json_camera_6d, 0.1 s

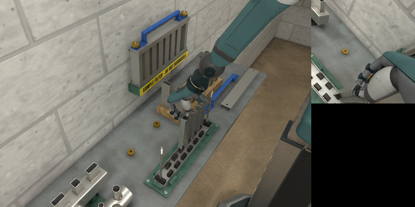R 89 52 922, 16 82 55, -88 -14 46, 0, tips 15 35 125, 21 48 120, 4 45 115. Base. Camera 844, 0 -74 -67
{"arm": {"position": [0.089, 0.052, 0.922], "rotation": [-0.457, 0.550, -0.699, -0.876, -0.141, 0.462], "gripper": 0.000, "thumb": [0.015, 0.035, 0.125], "index": [0.021, 0.048, 0.120], "middle": [0.004, 0.045, 0.115]}, "base": [0.000, 0.000, 0.000]}

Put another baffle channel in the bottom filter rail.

{"arm": {"position": [0.089, 0.056, 0.925], "rotation": [-0.457, 0.549, -0.700, -0.876, -0.140, 0.462], "gripper": 0.000, "thumb": [0.017, 0.053, 0.118], "index": [0.020, 0.044, 0.119], "middle": [0.005, 0.041, 0.113]}, "base": [0.000, 0.000, 0.000]}
